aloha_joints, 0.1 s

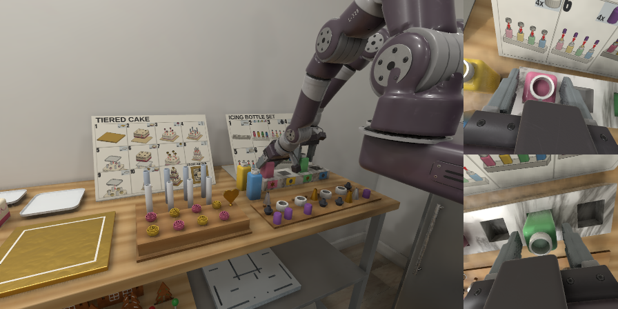R joints -19 55 18 72 -3 30 19, 531 -35 94, 8 0 -100, 3 -100 0, 64. L joints -9 19 88 52 -161 24 170, 538 143 89, 70 2 -71, 3 -100 -1, 64. Torso joints 836. Base. Camera -160 608 376, 87 -39 -29, -40 -92 3
[-0.158, 0.327, 1.537, 0.909, -2.813, 0.421, 2.967, 0.68, -0.326, 0.963, 0.321, 1.250, -0.047, 0.527, 0.340, 0.68, 0.836, 0.000, 0.000, 0.000]

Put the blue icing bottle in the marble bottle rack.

[-0.160, 0.155, 1.493, 1.085, -2.689, 0.329, 2.833, 0.68, -0.329, 0.916, 0.317, 1.277, -0.048, 0.552, 0.352, 0.68, 0.836, 0.000, 0.000, 0.000]
